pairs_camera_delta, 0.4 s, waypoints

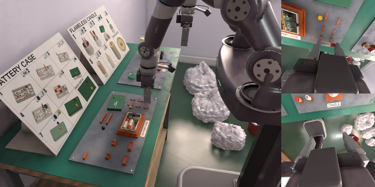R 207 -257 1096, 0 82 57, 18 -56 81, 94. L 31 8 965, 1 77 64, 12 -64 76, 48. Camera 1418, 0 -82 -58

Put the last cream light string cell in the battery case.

R: position x=+0 y=+0 z=-1 rotation rx=+0.0 ry=+0.1 rz=+0.1 | L: position x=-34 y=+40 z=-91 rotation rx=+1.0 ry=+3.9 rz=+2.6 grip=-10
